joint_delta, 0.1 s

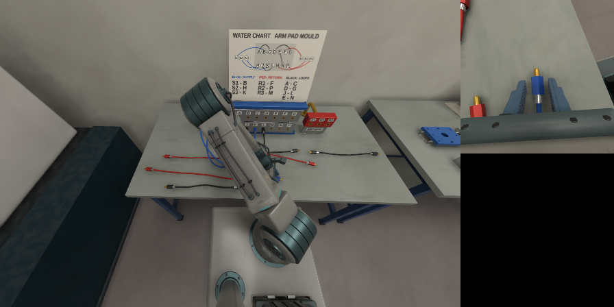R joints -45 51 -42 139 -1 14 115, 346 -88 822, -13 -56 -82, -98 22 0, 33. Torso joints 538. Base. Head 0 55. Camera -4 150 1538, 57 0 -82, 0 -100 0

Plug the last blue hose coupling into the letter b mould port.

R504503503500501495500500 B500500500 E500500
